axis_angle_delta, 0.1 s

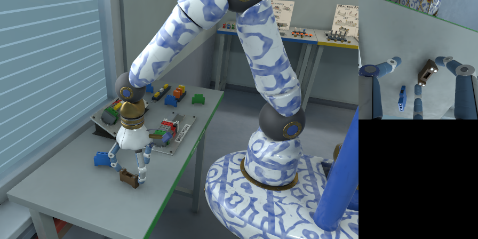R 431 83 39, 0 0 -100, 35 94 0, 81, tips 0 -48 147, 42 24 147, -42 24 147. Base. Camera 185 648 551, 19 -85 -49, -97 -23 4

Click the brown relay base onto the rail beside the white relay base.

position: 0.0 0.0 0.0; gripper: 7.1; thumb: 0.0 0.0 0.0; index: -0.7 -0.4 0.0; middle: 0.7 -0.3 0.0
base: 0.0 0.0 0.0
